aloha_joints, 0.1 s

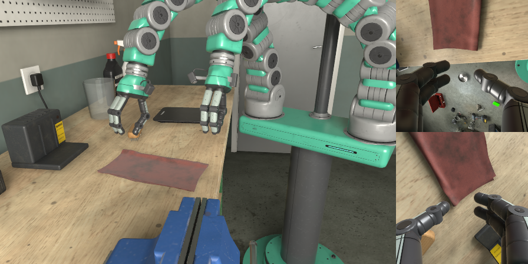R joints 9 10 -1 20 10 16 -9, 724 -281 78, 35 5 -94, 94 -8 34, 35, tips 0 -27 145, 12 25 146, -12 25 147. L joints -4 8 -22 18 28 22 38, 639 -47 111, 33 9 -94, -90 -27 -34, 35, tips 0 26 146, 12 -25 147, -12 -25 147. Camera 1176 350 359, -71 -60 -36, -64 77 -2
[-0.071, 0.139, -0.376, 0.307, 0.480, 0.376, 0.660, 0.28, 0.000, 0.026, 0.146, 0.012, -0.025, 0.147, -0.012, -0.025, 0.147, 0.163, 0.178, -0.018, 0.357, 0.167, 0.281, -0.157, 0.28, 0.000, -0.027, 0.145, 0.012, 0.025, 0.146, -0.012, 0.025, 0.147]

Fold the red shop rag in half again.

[-0.064, 0.127, -0.344, 0.312, 0.470, 0.401, 0.609, 0.28, 0.000, 0.027, 0.146, 0.012, -0.025, 0.147, -0.012, -0.025, 0.147, 0.201, 0.184, -0.068, 0.334, 0.204, 0.314, 0.038, 0.28, 0.000, -0.027, 0.145, 0.012, 0.026, 0.146, -0.012, 0.026, 0.146]
